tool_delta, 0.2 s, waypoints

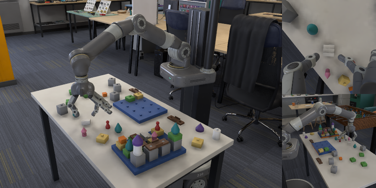R -283 619 1118, 0 100 0, 99 0 12, 58, tips 0 -42 176, 30 125 157, 0 39 178, -30 124 157. Base. Camera 684, 0 42 91, 100 0 0

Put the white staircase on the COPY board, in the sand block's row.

R500500510500500500501t500500500i500500500m500500500r500500500 B500500500
